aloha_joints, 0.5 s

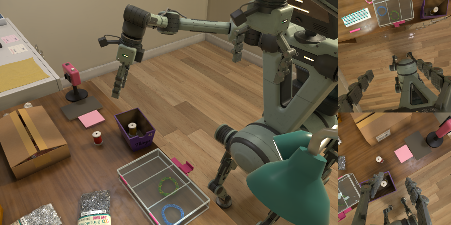R joints 95 42 -70 82 -107 105 -101, 669 -279 167, 28 -14 -95, -68 -73 -9, 64. L joints 125 28 -82 85 -58 115 -113, 473 91 331, 0 0 -100, 0 -100 0, 116. Torso joints 229. Camera 1009 451 680, -47 -63 -62, -80 60 0
[2.184, 0.491, -1.429, 1.488, -1.021, 2.010, -1.979, 1.00, 1.654, 0.731, -1.229, 1.429, -1.866, 1.832, -1.770, 0.55, 0.229]

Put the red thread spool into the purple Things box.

[2.184, 0.490, -1.429, 1.487, -1.020, 2.010, -1.979, 1.00, 1.691, 0.361, -1.335, 0.839, -1.966, 1.774, -1.866, 0.50, 0.229]
